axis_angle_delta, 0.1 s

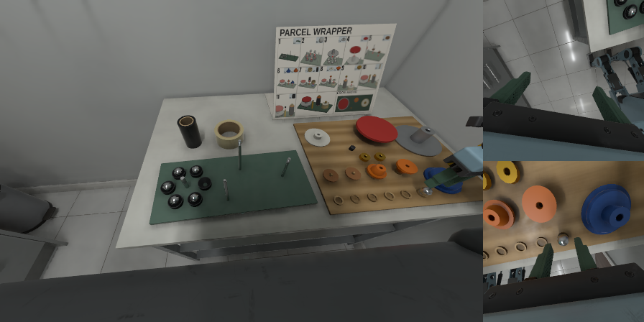R 364 -541 65, 0 0 -100, 1 -100 0, 38. L 304 407 261, 0 0 -100, -48 -88 0, 110. Base. Head -5 54. Camera 206 -6 440, 58 -5 -81, -8 -100 0

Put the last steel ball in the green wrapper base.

right position: -0.1 0.0 -0.8; rotation: -0.87 -0.45 -0.18 0.2
left position: 0.0 0.1 -0.1
base: 0.0 0.0 0.0
